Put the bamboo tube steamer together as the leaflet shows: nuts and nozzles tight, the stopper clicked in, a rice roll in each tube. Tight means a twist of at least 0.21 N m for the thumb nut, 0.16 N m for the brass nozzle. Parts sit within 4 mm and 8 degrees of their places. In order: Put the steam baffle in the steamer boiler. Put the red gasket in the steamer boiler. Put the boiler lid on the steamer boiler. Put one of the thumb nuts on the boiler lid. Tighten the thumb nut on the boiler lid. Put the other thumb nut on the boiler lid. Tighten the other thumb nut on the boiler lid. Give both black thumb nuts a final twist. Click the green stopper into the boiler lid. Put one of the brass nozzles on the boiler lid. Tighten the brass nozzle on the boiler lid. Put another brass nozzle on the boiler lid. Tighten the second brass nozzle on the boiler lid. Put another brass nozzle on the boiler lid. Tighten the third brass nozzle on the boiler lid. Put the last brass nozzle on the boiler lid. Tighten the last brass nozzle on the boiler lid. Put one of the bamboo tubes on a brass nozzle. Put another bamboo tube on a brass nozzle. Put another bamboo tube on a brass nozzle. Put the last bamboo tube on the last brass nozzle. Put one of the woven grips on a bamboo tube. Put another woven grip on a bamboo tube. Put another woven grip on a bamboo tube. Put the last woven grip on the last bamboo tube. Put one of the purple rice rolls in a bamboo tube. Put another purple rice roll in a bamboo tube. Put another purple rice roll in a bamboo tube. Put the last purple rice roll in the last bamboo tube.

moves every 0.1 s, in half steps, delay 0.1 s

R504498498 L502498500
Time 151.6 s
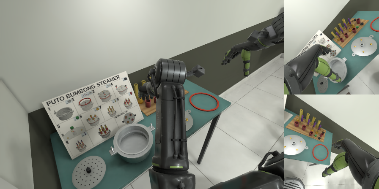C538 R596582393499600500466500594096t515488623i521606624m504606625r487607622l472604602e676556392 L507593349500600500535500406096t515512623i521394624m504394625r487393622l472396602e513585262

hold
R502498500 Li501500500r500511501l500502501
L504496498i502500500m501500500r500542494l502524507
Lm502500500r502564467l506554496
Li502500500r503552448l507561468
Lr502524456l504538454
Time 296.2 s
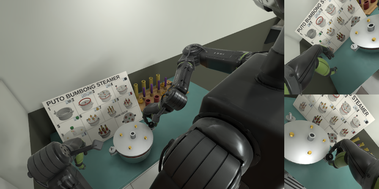C538 R503637365499600500423499563011t509529625i519566625m506544570r490541562l479541556e557574416 L438626316501600500536500407036t515479624i524428625m507428625r490460566l479461560e484632262

Rt505500500i497501500
Rt503497500i499504500
Rt502495500i499505500
Rt499496500i502504500
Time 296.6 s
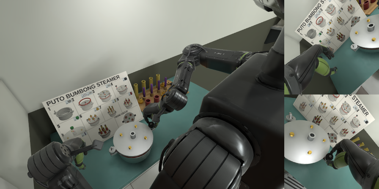C538 R503637364499600500423499563016t515526625i515569625m506544570r490541562l479541556e557574416 L438626316501600500536500407036t515479624i524428625m507428625r490460566l479461560e484632262

Rt491499500i508501500
Rt484505500i515496500
Rt483509499i516492500
Rt490510499i510491500
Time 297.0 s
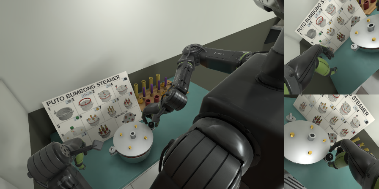C538 R503637364499600500423499563017t504525626i526570625m506544570r490541562l479541556e557574416 L438626316501600500536500407036t515479624i524428625m507428625r490460566l479461560e484632262

Rt499510499i501490499
Rt507511500i494489498
Rt509511500i493489497
Rt510506501i495493498
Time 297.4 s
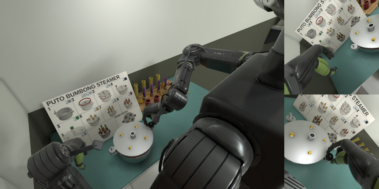C538 R503637364499600500423499563002t499535625i530560625m506544570r490541562l479541556e557574416 L438626316501600500536500407036t515479624i524428625m507428625r490460566l479461560e484632262

Rt510506500i495493498
Rt511506499i494494497
Rt511506499i493494497
Rt513507498i493493497
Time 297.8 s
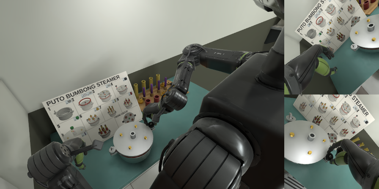C538 R503637364499600500423499563006t502533625i527563625m506544570r490541562l479541556e557574416 L438626316501600500536500407036t515479624i524428625m507428625r490460566l479461560e484632262

Rt513508497i493493497
Rt512509497i493492497
Rt511511497
Rt509512497
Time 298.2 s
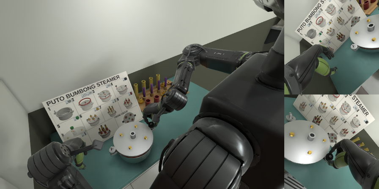C538 R503637365499600500423499563012t511528625i518566625m506544570r490541562l479541556e557574416 L438626316501600500536500407036t515479624i524428625m507428625r490460566l479461560e484632262

Rt504499500i498503500
Rt503496499i498506500
Rt501496500
Rt494498500i505503500
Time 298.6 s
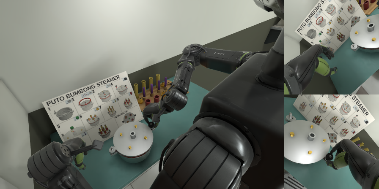C538 R503637364499600500423499563017t516525625i515570625m506544570r490541562l479541556e557574416 L438626316501600500536500407036t515479624i524428625m507428625r490460566l479461560e484632262

Rt486502500i512498500
Rt482507500i516493500
Rt487509499i513491500
Rt495509499i505491499
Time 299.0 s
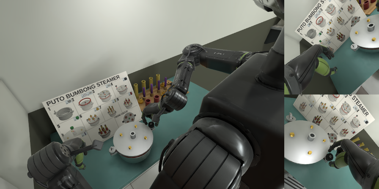C538 R503637364499600500423499563014t500527625i529568625m506544570r490541562l479541556e557574416 L438626316501600500536500407036t515479624i524428625m507428625r490460566l479461560e484632262

R502500500t505511500i498490499
Rt509512500i493488498
Rt510507501i494492498
Rt510506500
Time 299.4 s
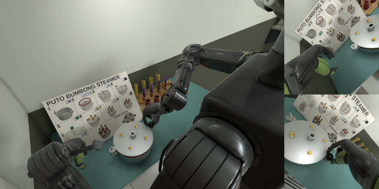C538 R503637364499600500423499563002t499535625i530560626m506544570r490541562l479541556e557574416 L438626316501600500536500407036t515479624i524428625m507428625r490460566l479461560e484632262

Rt511506500i494493497
Rt512506499i494493497
Rt513507499i493493497
Rt513507498i492493497
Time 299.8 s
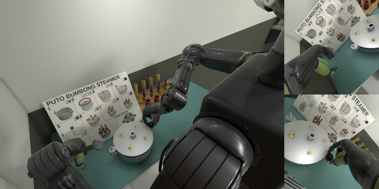C538 R503637365499600500423499563007t503532625i526563626m506544570r490541562l479541556e557574416 L438626316501600500536500407036t515479624i524428625m507428625r490460566l479461560e484632262

Rt513509497i493492497
Rt512510497i494491497
Rt510512497
Rt505499500i497502500
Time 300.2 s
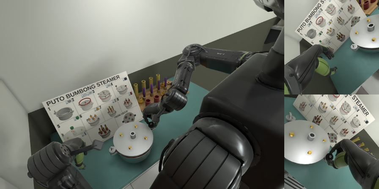C538 R503637365499600500423499563012t512528625i517566625m506544570r490541562l479541556e557574416 L438626316501600500536500407036t515479624i524428625m507428625r490460566l479461560e484632262

Rt503496500i498505500
Rt502495500i499506500
Rt497497500i502504500
Rt489500500i510500500
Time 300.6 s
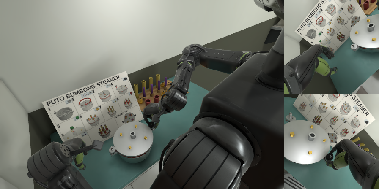C538 R503637364499600500423499563019t516524625i515571625m506544570r490541562l479541556e557574416 L438626316501600500536500407036t515479624i524428625m507428625r490460566l479461560e484632262

Rt483505500i515495500
Rt484509499i516491500
Rt491510499i508491500
Rt502511499i500490499
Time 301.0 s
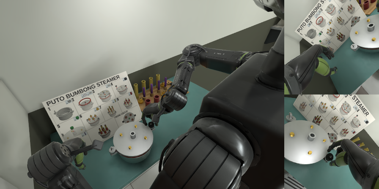C538 R503637364499600500423499563011t498529625i532566626m506544570r490541562l479541556e557574416 L438626316501600500536500407036t515479624i524428625m507428625r490460566l479461560e484632262

Rt509512499i494489497
Rt509511500i493489497
Rt510506501i495493498
Rt510506500i495494498
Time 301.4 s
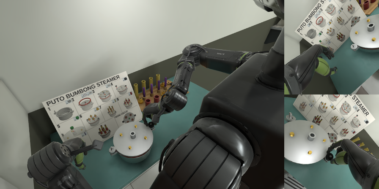C538 R503637364499600500423499563002t500535625i530560625m506544570r490541562l479541556e557574416 L438626316501600500536500407036t515479624i524428625m507428625r490460566l479461560e484632262

Rt511506499i494494497
Rt512506499i493494497
Rt513507498i492494497
Rt513508497i492493497
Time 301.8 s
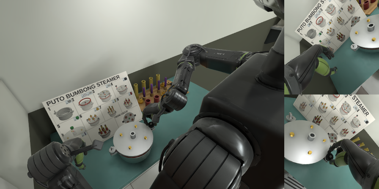C538 R503637364499600500423499563008t504531625i525564625m506544570r490541562l479541556e557574416 L438626316501600500536500407036t515479624i524428625m507428625r490460566l479461560e484632262

Rt513510497i493492497
Rt511512497
Rt509512497
Rt504498499i498503500
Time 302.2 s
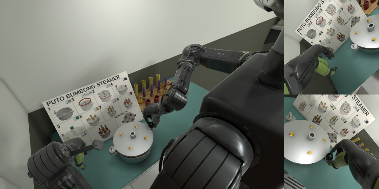C538 R503637365499600500423499563013t513528625i516566625m506544570r490541562l479541556e557574416 L438626316501600500536500407036t515479624i524428625m507428625r490460566l479461560e484632262

Rt503496499i499506500
Rt500496500i500506500
Rt493499500i507503500
Rt485503500i514497500
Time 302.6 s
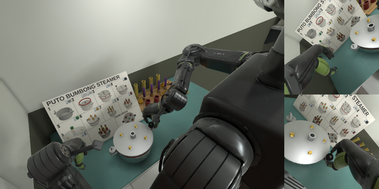C538 R503637364499600500423499563019t515524625i515572625m506544570r490541562l479541556e557574416 L438626316501600500536500407036t515479624i524428625m507428625r490460566l479461560e484632262

Rt482508499i516492500
Rt488509499i511491500
Rt498510500i503491500
Rt506511500i496489498
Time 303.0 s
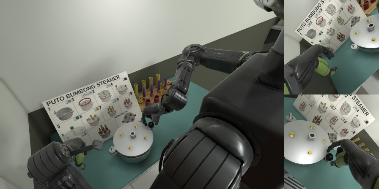C538 R503637364499600500423499563008t497531624i532564625m506544570r490541562l479541556e557574416 L438626316501600500536500407036t515479624i524428625m507428625r490460566l479461560e484632262

Rt509512500i493488497
Rt510507501i495493498
Ri495494498
Rt511506500i494494498
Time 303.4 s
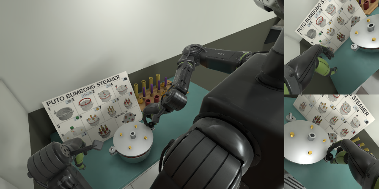C538 R503637364499600500423499563003t500534625i529560625m506544570r490541562l479541556e557574416 L438626316501600500536500407036t515479624i524428625m507428625r490460566l479461560e484632262

Rt511506499i493494497
Rt512507498i492494497
Rt513508497i493493496
Rt512509497i493492497
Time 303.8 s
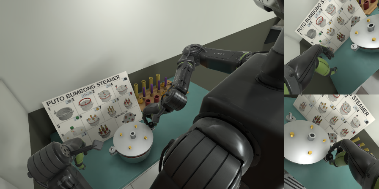C538 R503637364499600500423499563009t505530626i523564625m506544570r490541562l479541556e557574416 L438626316501600500536500407036t515479624i524428625m507428625r490460566l479461560e484632262

Rt512511497i495491497
hold
Rt504499499i497502500
Rt502496499i498505500
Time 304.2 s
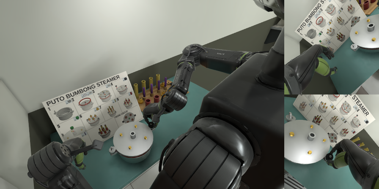C538 R503637365499600500423499563013t514528626i516566625m506544570r490541562l479541556e557574416 L438626316501600500536500407036t515479624i524428625m507428625r490460566l479461560e484632262

Ri499506500
Rt496498500i504504500
Rt488501500i511499500
Rt483506500i516494500
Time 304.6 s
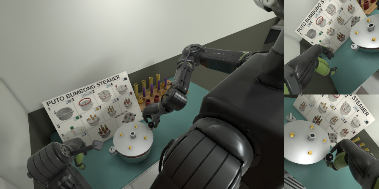C538 R503637364499600500423499563019t513524625i517572625m506544570r490541562l479541556e557574416 L438626316501600500536500407036t515479624i524428625m507428625r490460566l479461560e484632262

Rt485508499i515492500
Rt494509500i507491500
Rt503511500i499490499
Rt509512500i493488497
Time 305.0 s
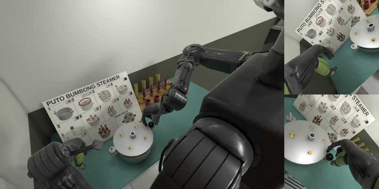C538 R503637364499600500423499563007t497532625i533563625m506544570r490541562l479541556e557574416 L438626316501600500536500407036t515479624i524428625m507428625r490460566l479461560e484632262

Rt510508501
Ri494493498
Rt510507500
Rt511507499i494494497
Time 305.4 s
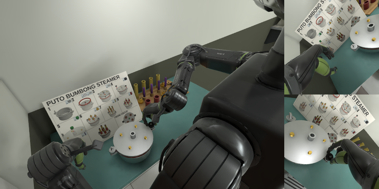C538 R503637364499600500423499563004t500533625i529561625m506544570r490541562l479541556e557574416 L438626316501600500536500407036t515479624i524428625m507428625r490460566l479461560e484632262

Rt512507498i493494497
Rt513508498i492493497
Rt513509497i492492497
Rt512510497i493491497
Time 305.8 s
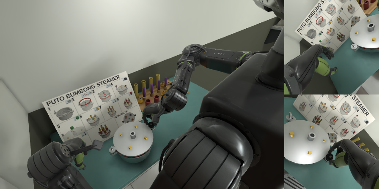C538 R503637365499600500423499563010t506530625i522565625m506544570r490541562l479541556e557574416 L438626316501600500536500407036t515479624i524428625m507428625r490460566l479461560e484632262

Rt511512497
Rt506500500i497501500
Rt503498499i498504500
Rt502496499i499506500
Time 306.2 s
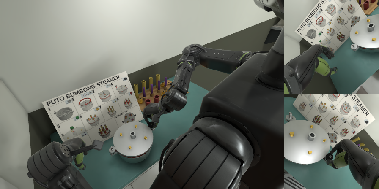C538 R503637365499600500423499563014t515527626i515568625m506544570r490541562l479541556e557574416 L438626316501600500536500407036t515479624i524428625m507428625r490460566l479461560e484632262

Rt498497500i501504500
Rt491499500i509501500
Rt484504500i515496500
Rt483508499i516492500
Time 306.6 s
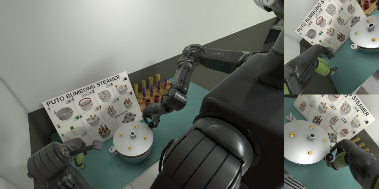C538 R503637364499600500423499563019t510524625i520572625m506544570r490541562l479541556e557574416 L438626316501600500536500407036t515479624i524428625m507428625r490460566l479461560e484632262

Rt490509499i510491499
Rt499510500i501490499
Rt507512500i495489498
Rt509512500i493489498
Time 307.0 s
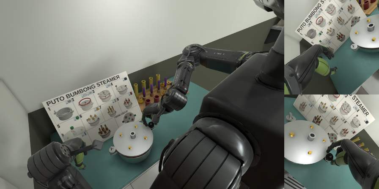C538 R503637364499600500423499563004t498534625i531561625m506544570r490541562l479541556e557574416 L438626316501600500536500407036t515479624i524428625m507428625r490460566l479461560e484632262

Rt510507500i495493498
Rt510506500i495494498
Rt511506499i494494497
Rt512506499i493494497
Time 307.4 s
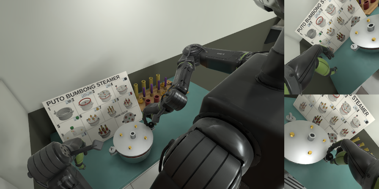C538 R503637364499600500423499563004t501534625i529561625m506544570r490541562l479541556e557574416 L438626316501600500536500407036t515479624i524428625m507428625r490460566l479461560e484632262

Rt513507498i493494497
Rt513508498i493493497
Rt513510497i493492497
Rt512511497i494491497
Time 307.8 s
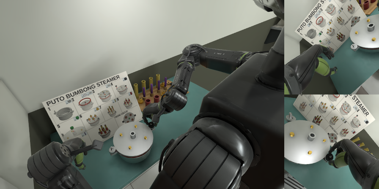C538 R503637364499600500423499563011t507529625i521565625m506544570r490541562l479541556e557574416 L438626316501600500536500407036t515479624i524428625m507428625r490460566l479461560e484632262

hold
Rt505499500i497503500
R504498500t504496500i498506501
Rt502496500i499506500
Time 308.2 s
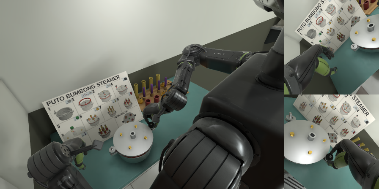C538 R503637364499600500423499563015t514526625i515567625m506544570r490541562l479541556e557574416 L438626316501600500536500407036t515479624i524428625m507428625r490460566l479461560e484632262

Rt495498500i506503500
Rt487502500i513498500
Rt483507499i517493500
Rt487509499i513491500
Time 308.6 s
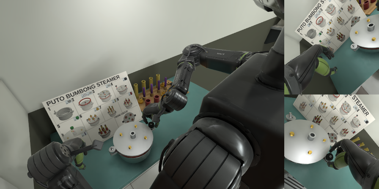C538 R503637364499600500423499563018t506525626i524570626m506544570r490541562l479541556e558575416 L438626316501600500536500407036t515479624i524428625m507428625r490460566l479461560e484632262

Rt495510499i504491499
Rt504511500i496490498
Rt509512500i493489497
Rt510507501i494492498
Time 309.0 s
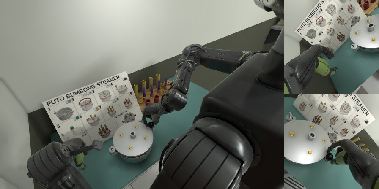C538 R503637364499600500423499563003t499535625i531561625m506544570r490541562l479541556e558575416 L438626316501600500536500407036t515479624i524428625m507428625r490460566l479461560e484632262

Rt510506500
Rt511506500i495493498
Rt512506499i494493497
Rt512506499i492493497
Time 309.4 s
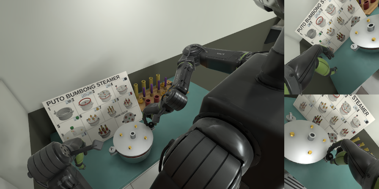C538 R503637364499600500423499563004t501534625i528562626m506544570r490541562l479541556e557574416 L438626316501600500536500407036t515479624i524428625m507428625r490460566l479461560e484632262

Rt513507498i492493497
Rt514508498i492492497
Rt514509497i494491497
Ri496491497
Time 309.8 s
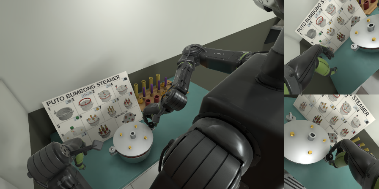C538 R503637364499600500423499563011t507529625i519566626m506544570r490541562l479541556e558575416 L438626316501600500536500407036t515479624i524428625m507428625r490460566l479461560e484632262

Rt508499500i497502500
Rt506496500i497505500
Rt505495500i498506500
Rt498497500i502504500
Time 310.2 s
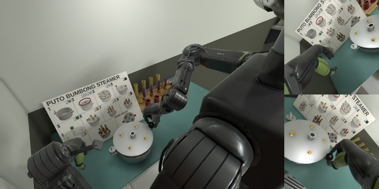C538 R503637364499600500423499563016t515526625i515570626m506544570r490541562l479541556e558575416 L438626316501600500536500407036t515479624i524428625m507428625r490460566l479461560e484632262

Rt489500500i510500500
Rt483505500i516495500
Rt484508499i515491500
Rt492510499i508491499
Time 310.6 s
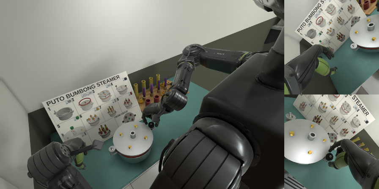C538 R503637364499600500423499563016t502526625i527569626m506544570r490541562l479541556e558575416 L438626316501600500536500407036t515479624i524428625m507428625r490460566l479461560e484632262

Rt501511499i499490498
Rt508512500i494489498
Rt509511500i494489498
Rt510506500i495493498
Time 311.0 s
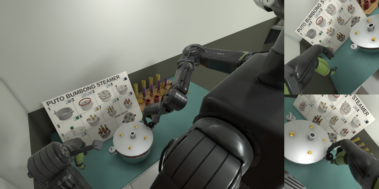C538 R503637364499600500423499563002t499535625i530560625m506544570r490541562l479541556e558575416 L438626316501600500536500407036t515479624i524428625m507428625r490460566l479461560e484632262

Ri495493497
Rt511505499i494494497
Rt512505499i493494497
Rt514505498i492494497
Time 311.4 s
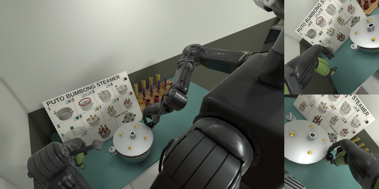C538 R503637364499600500423499563004t501535624i528562625m506544570r490541562l479541556e558574416 L438626316501600500536500407036t515479624i524428625m507428625r490460566l479461560e484632262

Rt515506498i492493497
Rt515508498i492492497
Rt514509498
Rt513510498i496490498
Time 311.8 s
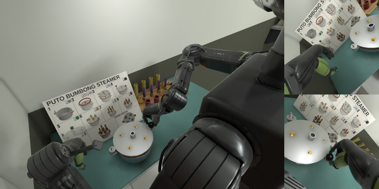C538 R503637364499600500422499563010t506530624i518566625m506544570r490541562l479541556e558575416 L438626316501600500536500407036t515479624i524428625m507428625r490460566l479461560e484632262

Rt509496501i498504501
Rt507493501i499507501
Rt504494501i501506500
Rt494498500i507503500
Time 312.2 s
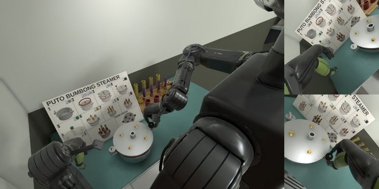C538 R503637365499600500423499563017t515525625i515570626m506544570r490541562l479541556e558574416 L438626316501600500536500407036t515479624i524428625m507428625r490460566l479461560e484632262

Rt485503500i513497500
Rt483508499i516493500
Rt488509499i511491499
Rt497510499i503491499
